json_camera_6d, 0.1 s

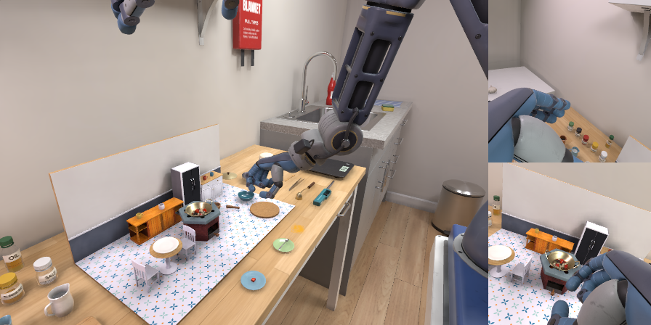R 27 72 595, -43 90 1, -68 -33 65, 8, tips 15 25 91, 15 54 91, 5 36 63, -8 34 55. L -55 -141 242, -49 22 84, 82 -20 53, 81, tips 13 10 103, 18 -89 104, 3 -89 105, -11 -90 102. Camera 1244, 1 -93 -37
{"right": {"position": [0.027, 0.072, 0.595], "rotation": [-0.593, -0.276, -0.756, -0.682, -0.327, 0.654], "gripper": 0.008, "thumb": [0.015, 0.025, 0.091], "index": [0.015, 0.054, 0.091], "middle": [0.005, 0.036, 0.063], "ring": [-0.008, 0.034, 0.055]}, "left": {"position": [-0.055, -0.141, 0.242], "rotation": [-0.287, -0.955, 0.079, 0.822, -0.203, 0.532], "gripper": 0.081, "thumb": [0.013, 0.010, 0.103], "index": [0.018, -0.089, 0.104], "middle": [0.003, -0.089, 0.105], "ring": [-0.011, -0.090, 0.102]}}

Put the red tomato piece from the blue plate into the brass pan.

{"right": {"position": [0.029, 0.122, 0.589], "rotation": [-0.570, -0.188, -0.800, -0.747, -0.287, 0.600], "gripper": 0.008, "thumb": [0.015, 0.024, 0.091], "index": [0.015, 0.054, 0.091], "middle": [0.005, 0.036, 0.063], "ring": [-0.008, 0.034, 0.056]}, "left": {"position": [-0.055, -0.141, 0.242], "rotation": [-0.286, -0.955, 0.078, 0.822, -0.203, 0.532], "gripper": 0.081, "thumb": [0.013, 0.010, 0.103], "index": [0.018, -0.089, 0.104], "middle": [0.003, -0.089, 0.105], "ring": [-0.011, -0.090, 0.102]}}
